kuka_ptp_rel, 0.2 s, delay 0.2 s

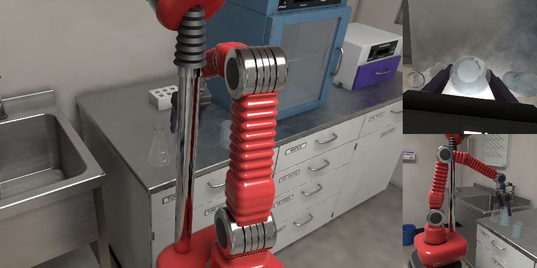R joints -74 3 114 2 46 -6, 158 503 110, 6 30 -95, 98 -18 1, 89. Camera -461 -457 802, 49 69 -53, 83 -56 6

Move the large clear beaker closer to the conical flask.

PTP_REL {A1 -0.08, A2 0.15, A3 0.40, A4 -0.21, A5 -0.61, A6 0.13}
GRIP(105.3)
